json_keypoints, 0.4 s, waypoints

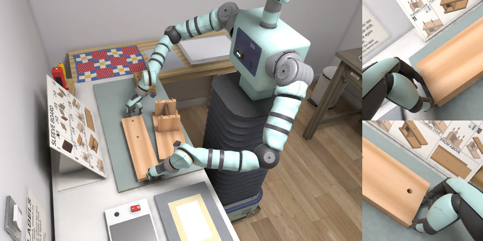R 533 -141 894, -5 25 -97, 100 -5 -7, 17, tips 10 20 103, 11 62 105, 5 36 61. L 543 227 894, -1 -25 -97, -100 3 0, 17, tips 11 -19 105, 12 -59 105, 5 -36 62. Base. Camera 721 860 1867, -28 -65 -70, -93 35 5
{"right": {"points": [539.4, -171.3, 1009.7, 514.9, -139.9, 895.0, 551.4, -141.9, 892.5], "thumb": [9.6, 20.0, 103.4], "index": [11.5, 62.1, 105.2], "middle": [5.3, 36.3, 61.2]}, "left": {"points": [543.7, 256.9, 1010.5, 524.6, 227.1, 894.4, 561.1, 226.0, 894.4], "thumb": [11.4, -18.6, 104.6], "index": [12.2, -59.4, 105.2], "middle": [5.2, -36.3, 62.4]}, "base": [0.0, 0.0, 0.000]}

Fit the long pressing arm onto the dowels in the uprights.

{"right": {"points": [538.2, -163.5, 1021.5, 513.3, -130.5, 907.4, 549.5, -131.7, 904.9], "thumb": [13.3, 18.6, 103.8], "index": [12.8, 59.0, 105.0], "middle": [5.2, 36.3, 61.7]}, "left": {"points": [542.5, 249.9, 1022.1, 523.0, 218.3, 906.4, 560.3, 216.8, 906.6], "thumb": [20.9, -17.8, 105.0], "index": [15.9, -58.6, 105.3], "middle": [5.1, -36.3, 63.0]}, "base": [-0.1, 0.1, -0.001]}
